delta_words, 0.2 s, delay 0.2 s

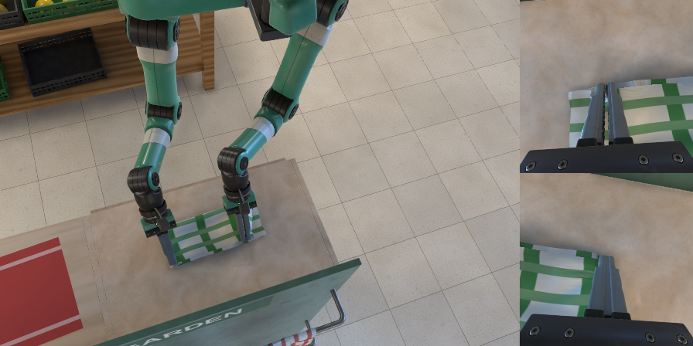R -131 1330 399, 28 76 -59, -91 0 -42, 0. L 64 1321 468, 18 85 -50, -94 -1 -34, 4. Base. Camera 2488, 7 89 45, 100 -8 0

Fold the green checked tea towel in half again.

R down 2 tipaway 0 open 1 L left 4 up 18 near 1 tipaway 0 close 4 B500500500
